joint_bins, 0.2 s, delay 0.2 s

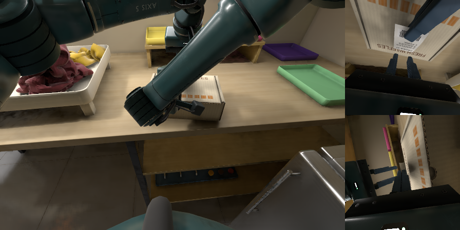R joints 131 -7 -132 108 -117 93 45, 520 -68 112, 85 -47 -23, -24 3 -97, 0. L joints 111 -5 -98 56 -86 79 53, 584 -80 131, 40 -6 -92, 15 99 0, 26. Torso joints 257. Base. Head -4 42. Camera 113 -6 342, 74 -5 -67, -7 -100 0

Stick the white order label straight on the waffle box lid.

126 127 127 128 127 129 130 0 126 129 127 131 127 126 130 59 128 128 128 128 128 128
